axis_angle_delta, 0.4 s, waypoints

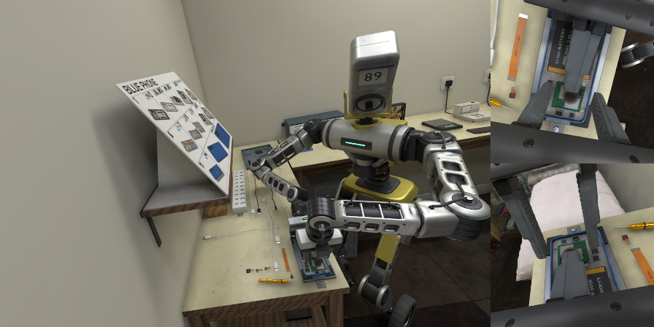R 467 69 32, 52 71 -47, 81 -59 0, 0. L 478 87 49, -18 -24 -95, -81 59 0, 50. Base. Camera 899 425 612, -51 -75 -41, -77 62 -17

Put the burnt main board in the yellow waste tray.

right position: 0.1 0.1 0.2; rotation: 0.80 -0.44 0.41 0.2; gripper: 0.0
left position: 0.0 0.0 0.0
base: 0.0 0.0 0.0
